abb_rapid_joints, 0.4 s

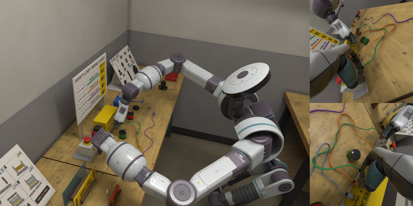R joints -37 140 70 96 89 -55 -30, 843 -147 866, 32 -40 -86, 22 91 -34, 1, tips 24 43 133, 27 72 136, 9 56 79. L joints 112 39 -69 79 108 -63 -76, 892 104 861, 37 -16 -92, 19 98 -9, 1, tips 24 -43 133, 27 -72 135, 9 -56 79. Torso joints 275. Base. Camera 638 1125 1838, -2 -85 -53, -100 -3 8
T_ROB_R: MoveAbsJ [-37.4,140.2,69.9,96.3,89.1,-55.0,-30.0], vmax, fine, tool0;
T_ROB_R: g_MoveTo 1.0;
T_ROB_R: Set_thumb [23.5,42.6,133.3];
T_ROB_R: Set_index [27.1,72.1,135.6];
T_ROB_R: Set_middle [8.6,56.1,78.7];
T_ROB_L: MoveAbsJ [112.3,39.0,-69.2,79.5,108.0,-62.9,-75.8], vmax, fine, tool0;
T_ROB_L: g_MoveTo 0.8;
T_ROB_L: Set_thumb [24.1,-42.8,133.0];
T_ROB_L: Set_index [27.3,-72.3,135.1];
T_ROB_L: Set_middle [8.7,-55.5,78.8];
Set_torso [275.1];
Set_base [0.0,0.0,0.0];

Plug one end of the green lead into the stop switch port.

T_ROB_R: MoveAbsJ [-38.8,140.8,69.0,94.9,88.1,-52.9,-30.3], vmax, fine, tool0;
T_ROB_R: g_MoveTo 0.0;
T_ROB_R: Set_thumb [25.5,47.6,131.3];
T_ROB_R: Set_index [28.0,66.6,132.6];
T_ROB_R: Set_middle [8.6,56.2,78.7];
T_ROB_L: MoveAbsJ [111.1,37.4,-69.0,76.6,107.4,-62.7,-78.0], vmax, fine, tool0;
T_ROB_L: g_MoveTo 0.0;
T_ROB_L: Set_thumb [25.1,-46.8,131.0];
T_ROB_L: Set_index [27.3,-68.3,133.1];
T_ROB_L: Set_middle [8.7,-55.6,78.7];
Set_base [0.1,0.0,0.0];
